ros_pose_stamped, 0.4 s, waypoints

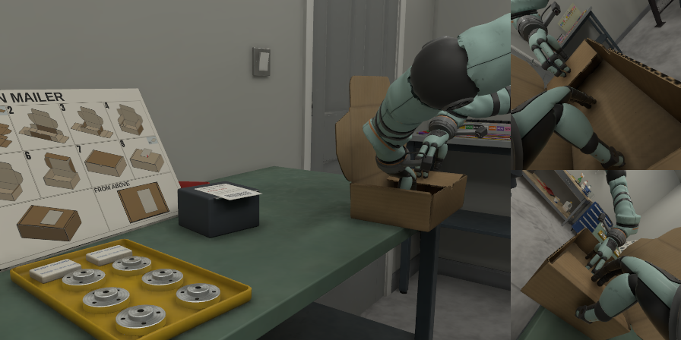R 495 -101 67, 4 25 -97, 4 97 26, 47, tips 13 10 105, 18 68 105, 3 70 105. L 488 40 13, 1 -3 -100, -15 99 -3, 81, tips 13 10 102, 18 -88 105, 4 -90 105. Base. Camera 68 985 276, 65 -74 -18, -75 -66 0
right_pose: {position: {x: 0.4947, y: -0.1010, z: 0.0671}, orientation: {x: 0.020, y: 0.991, z: 0.128, w: 0.016}}
right_gripper: {position: 0.0468}
right_thumb: {thumb_x: 0.0130, thumb_y: 0.0096, thumb_z: 0.1046}
right_index: {index_x: 0.0177, index_y: 0.0680, index_z: 0.1053}
right_middle: {middle_x: 0.0032, middle_y: 0.0699, middle_z: 0.1047}
left_pose: {position: {x: 0.4878, y: 0.0401, z: 0.0126}, orientation: {x: -0.075, y: 0.997, z: -0.014, w: 0.005}}
left_gripper: {position: 0.0806}
left_thumb: {thumb_x: 0.0134, thumb_y: 0.0100, thumb_z: 0.1022}
left_index: {index_x: 0.0181, index_y: -0.0879, index_z: 0.1047}
left_middle: {middle_x: 0.0035, middle_y: -0.0895, middle_z: 0.1047}
base: {forward: 0.0000, left: 0.0000, turn_left: 0.000}

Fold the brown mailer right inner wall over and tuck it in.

right_pose: {position: {x: 0.5002, y: -0.0986, z: 0.0571}, orientation: {x: -0.033, y: 0.998, z: 0.045, w: 0.007}}
right_gripper: {position: 0.0389}
right_thumb: {thumb_x: 0.0126, thumb_y: 0.0114, thumb_z: 0.1041}
right_index: {index_x: 0.0179, index_y: 0.0672, index_z: 0.1055}
right_middle: {middle_x: 0.0033, middle_y: 0.0665, middle_z: 0.1049}
left_pose: {position: {x: 0.4864, y: 0.0415, z: 0.0006}, orientation: {x: -0.074, y: 0.997, z: -0.010, w: 0.001}}
left_gripper: {position: 0.0712}
left_thumb: {thumb_x: 0.0134, thumb_y: 0.0052, thumb_z: 0.1031}
left_index: {index_x: 0.0181, index_y: -0.0888, index_z: 0.1044}
left_middle: {middle_x: 0.0042, middle_y: -0.0846, middle_z: 0.1067}
base: {forward: 0.0001, left: -0.0001, turn_left: 0.000}
